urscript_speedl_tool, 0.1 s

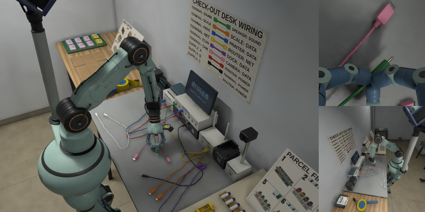R -14 1088 959, 6 87 -50, -80 -25 -54, 2, tips 0 -9 133, 6 4 129, -8 7 133. Base. Camera 1112, 0 63 77, 100 0 0

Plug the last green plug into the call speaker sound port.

speedl(in_tool([0.018, 0.009, -0.038, 0.00, 0.00, 0.00]), a=5)
rq_move(255)
set_thumb([0.000, 0.000, 0.000])
set_index([0.000, 0.000, 0.000])
set_middle([0.000, 0.000, 0.000])
set_base([0.000, 0.000, 0.00])
